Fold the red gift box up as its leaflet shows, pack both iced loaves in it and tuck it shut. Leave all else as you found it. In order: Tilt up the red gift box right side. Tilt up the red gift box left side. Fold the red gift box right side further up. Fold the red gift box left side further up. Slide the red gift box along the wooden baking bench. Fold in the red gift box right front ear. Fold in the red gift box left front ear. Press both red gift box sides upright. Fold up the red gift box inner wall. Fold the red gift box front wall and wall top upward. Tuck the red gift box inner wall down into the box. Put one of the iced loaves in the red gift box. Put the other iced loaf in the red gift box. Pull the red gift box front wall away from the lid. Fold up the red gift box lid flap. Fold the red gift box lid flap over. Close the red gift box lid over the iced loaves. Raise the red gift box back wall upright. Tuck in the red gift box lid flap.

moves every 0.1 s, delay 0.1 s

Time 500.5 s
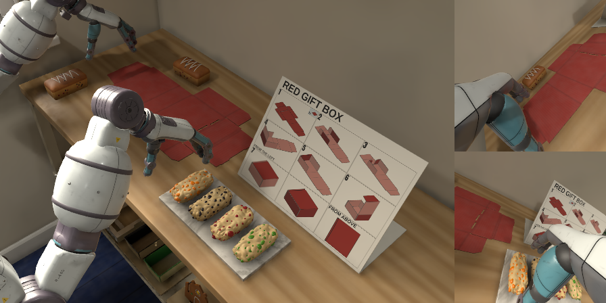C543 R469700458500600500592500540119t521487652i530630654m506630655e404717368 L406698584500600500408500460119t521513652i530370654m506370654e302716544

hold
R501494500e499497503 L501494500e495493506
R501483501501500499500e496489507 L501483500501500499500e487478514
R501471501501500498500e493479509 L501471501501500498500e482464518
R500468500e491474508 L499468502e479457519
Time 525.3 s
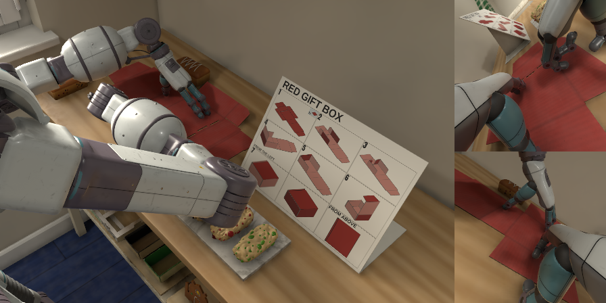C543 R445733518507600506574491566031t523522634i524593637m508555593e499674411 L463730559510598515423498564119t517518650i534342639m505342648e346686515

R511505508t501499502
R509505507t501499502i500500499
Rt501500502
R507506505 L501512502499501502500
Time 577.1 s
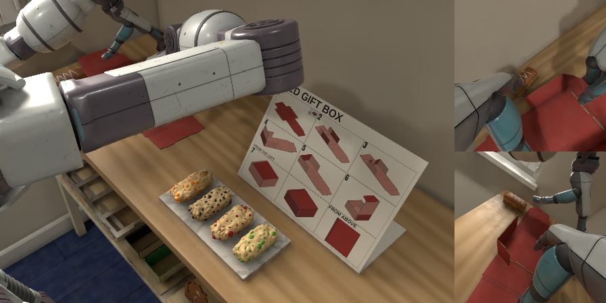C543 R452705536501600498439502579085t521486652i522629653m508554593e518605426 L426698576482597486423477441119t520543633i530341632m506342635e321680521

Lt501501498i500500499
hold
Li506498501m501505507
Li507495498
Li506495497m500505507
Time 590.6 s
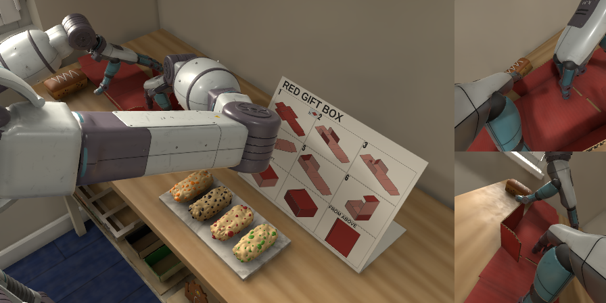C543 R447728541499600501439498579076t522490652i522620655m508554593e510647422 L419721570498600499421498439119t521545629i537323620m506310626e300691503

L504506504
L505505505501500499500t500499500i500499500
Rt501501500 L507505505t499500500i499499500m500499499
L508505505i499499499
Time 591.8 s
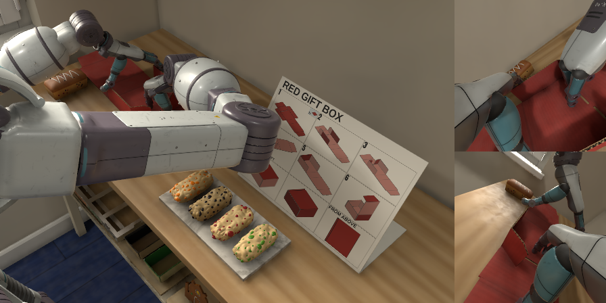C543 R447728542499600502439498579076t523491651i522619655m508554593e510647422 L423721573498600498421497439119t520545629i532335629m506337641e306691506

Lm499503502
R501505499
R502496498 L501508501t502499501
R504485496499500500500 L501510501m499500500
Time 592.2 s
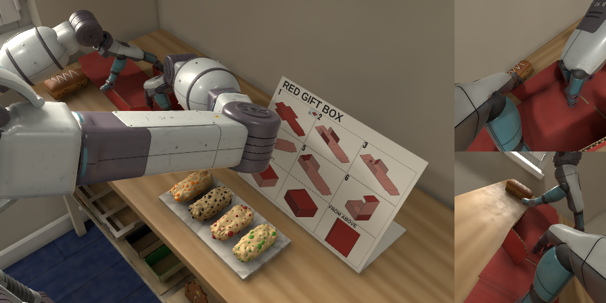C543 R447728541499600501439499579075t525491651i522619655m508554593e510647422 L423721573498600498421497439119t521545629i532335630m506339643e305691506

R512481486501500501500t498497501i500501500
R521487474503500502500t496496501i499513498e521493466 Lm500499500
R526500467504500503500t497496501i499515497e521500458
R526505468504500504500t498498500i499512497e517504458 L501508499t500498501m501499499
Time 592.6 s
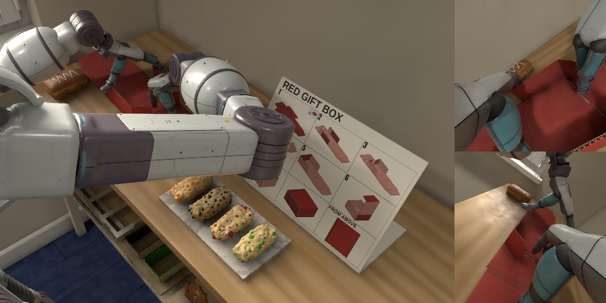C543 R453722534498600504439495579080t523487652i522621655m508554593e516644414 L423721573498600498421497439119t522545629i532335630m505338643e306691506

R517506479 Lm501499499
R507504492
hold
hold
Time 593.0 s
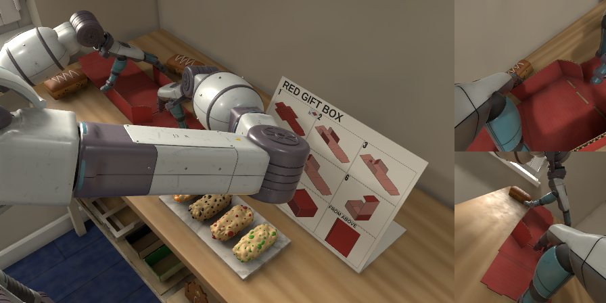C543 R459723526495600508439491579085t522486652i521629653m508554593e520645402 L423721573498600498421497439119t521545629i532335630m506337642e306691506

hold
Lt501498502
hold
R500502501
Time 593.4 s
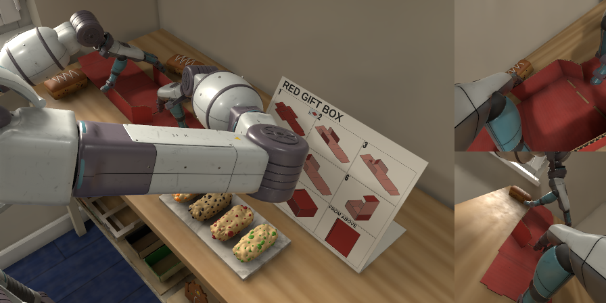C543 R459724527495600507439491579085t522486652i521629653m508554593e520645402 L423721573497600498421497439119t521545629i532335630m506337642e306691506

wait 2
R500501501
Lt501497502m500500501
R500503502
R499508503
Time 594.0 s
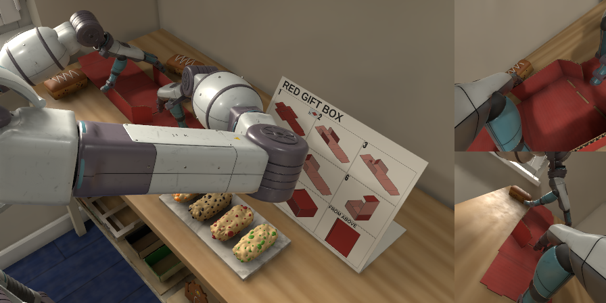C543 R459724527495600507439491579085t522486652i521629653m508554593e520645402 L423721573497600498421497439119t521545629i532335630m506336642e306691506

R498512504500501501500
R497512504
R498508505
R496505506 Lt500497502
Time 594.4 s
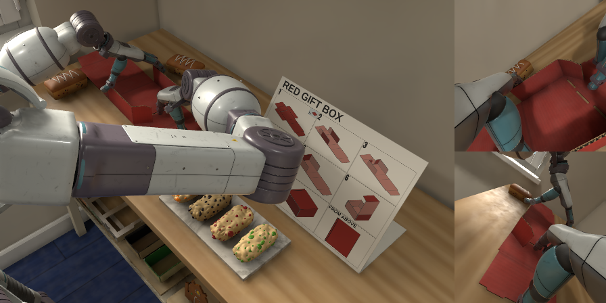C543 R458728528494600507440491579086t522486652i521629653m508554593e519648404 L423721573497600498421497439119t521545629i532335630m506336642e306691506

R496503507
R495503507 Lm499502500
R495501507t500503501
R497499505501500501500
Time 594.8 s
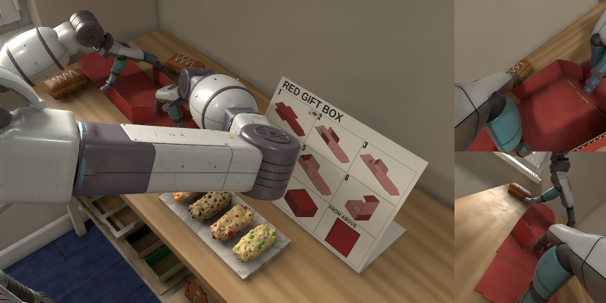C543 R456728530495600507440492579089t521482651i521629653m508554593e517648406 L423721573497600498421497439119t521545629i532335630m506337642e306691506

R498496504502500502500t500506502 Lt501496503
R499494503504500502500t500508503 Lm500500501
R499492502504500503500 Lt502496503
R501492501504500503500t500503501 Lm501500501
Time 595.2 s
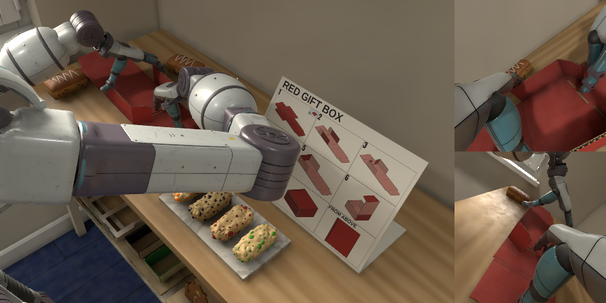C543 R455726532493599510440488579084t521487652i521629653m508554593e517649406 L423721573497600498421496439119t521545629i532335630m505336642e306691506

R501493501504500503500t500499500
R500497500t500497499
Lm500501500
hold
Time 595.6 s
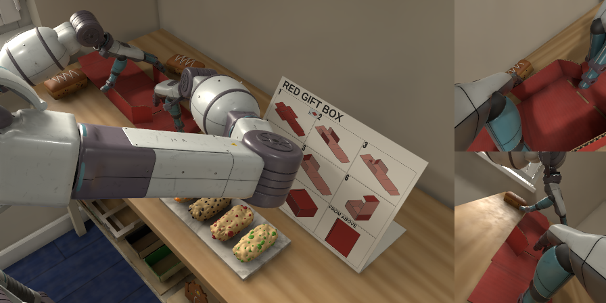C543 R455723532490598514440483578084t521487652i521629653m508554593e518650403 L423721573497600498421497439119t521545629i532335630m506336642e306691506

Lm500502500
R503500498501500501500t500507502i500497501
R509497491503500503500t500511502i500494502e506500484
R515495484505500504500t500513501i500491502e509501472
R517494481506500505500t500512500i500490501e508504467 Lm500500501
